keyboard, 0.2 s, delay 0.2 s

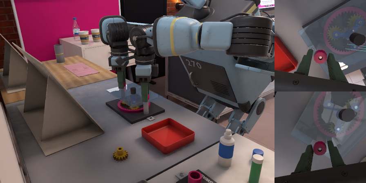R -76 332 894, 0 100 0, -14 0 -99, 34. L 16 331 758, 0 100 0, 14 0 99, 34. Base. Camera 413, -2 38 92, 100 4 0

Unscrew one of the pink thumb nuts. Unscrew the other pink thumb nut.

R> e24 L> r1 e24
